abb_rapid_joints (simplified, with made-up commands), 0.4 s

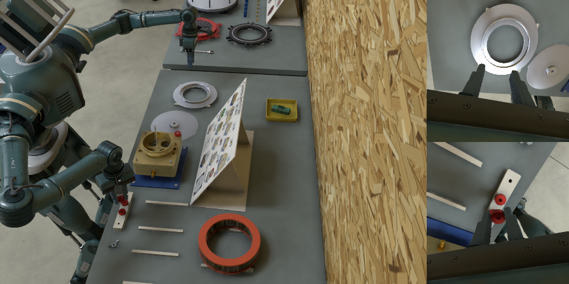R joints 87 68 -98 130 -98 82 -68, 338 -257 910, 0 0 -100, -76 -65 0, 23. L joints 60 70 -48 80 88 -100 8, 456 472 972, 0 -18 -98, 2 -98 18, 43. Torso joints 396. Base. Camera 769 -1126 2019, -10 72 -68, 99 12 -1
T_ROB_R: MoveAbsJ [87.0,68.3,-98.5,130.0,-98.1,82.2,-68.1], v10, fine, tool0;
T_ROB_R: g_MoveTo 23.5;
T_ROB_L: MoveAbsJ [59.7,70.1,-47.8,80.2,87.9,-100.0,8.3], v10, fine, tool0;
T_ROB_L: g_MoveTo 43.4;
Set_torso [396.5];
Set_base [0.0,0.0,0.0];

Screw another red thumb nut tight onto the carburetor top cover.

T_ROB_R: MoveAbsJ [87.8,64.2,-95.5,130.6,-95.8,85.1,-80.8], v80, fine, tool0;
T_ROB_R: g_MoveTo 0.2;
T_ROB_L: MoveAbsJ [59.6,69.8,-46.9,80.1,87.6,-100.8,8.3], v20, fine, tool0;
Set_torso [392.5];
Set_base [0.0,0.1,0.0];
